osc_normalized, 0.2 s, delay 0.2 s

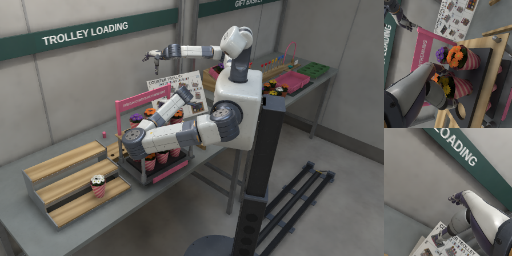R 579 -480 425, 37 -21 -91, 78 -45 43, 96, tips 15 -12 123, 21 106 124, 4 106 125, -13 107 122, -28 104 102. L 383 -83 317, 39 17 -91, -40 92 0, 62, tips 15 -8 124, 24 -84 126, 7 -86 125, -10 -43 56, -22 -42 51. Base. Camera 18 1227 1132, 14 -83 -53, -98 -20 6

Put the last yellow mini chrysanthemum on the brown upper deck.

[0.000, 0.000, 0.000, 0.000, 0.000, 0.000, -1.00, 0.000, 0.000, 0.000, 0.000, 0.000, 0.000, 0.000, 0.000, 0.000, 0.000, 0.000, 0.000, 0.000, 0.000, 0.000, -0.001, -0.001, -0.027, 0.000, 0.000, 0.000, 0.01, 0.000, 0.000, 0.000, 0.000, 0.000, 0.000, 0.000, 0.000, 0.000, 0.000, 0.000, 0.000, 0.000, 0.000, 0.000, 0.000, 0.000, 0.000]
